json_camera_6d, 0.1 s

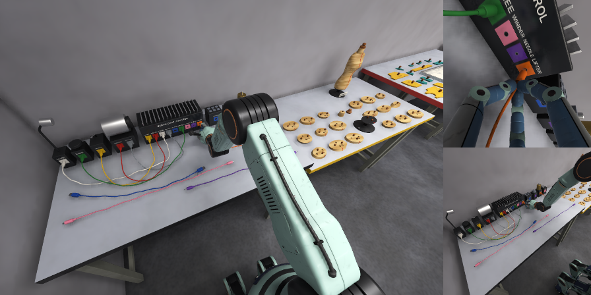R -101 -99 938, -34 -40 85, 70 -71 -5, 3, tips 0 -10 148, 7 4 147, -9 6 148. Base. Camera 681, 0 -67 -75
{"arm": {"position": [-0.101, -0.099, 0.938], "rotation": [-0.622, -0.581, -0.525, 0.703, -0.709, -0.047], "gripper": 0.003, "thumb": [0.000, -0.010, 0.148], "index": [0.007, 0.004, 0.147], "middle": [-0.009, 0.006, 0.148]}, "base": [0.000, 0.000, 0.000]}

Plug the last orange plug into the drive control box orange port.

{"arm": {"position": [-0.101, -0.102, 0.940], "rotation": [-0.622, -0.582, -0.525, 0.703, -0.709, -0.047], "gripper": 0.000, "thumb": [0.000, -0.008, 0.147], "index": [0.007, 0.004, 0.147], "middle": [-0.007, 0.004, 0.147]}, "base": [0.000, 0.000, 0.000]}
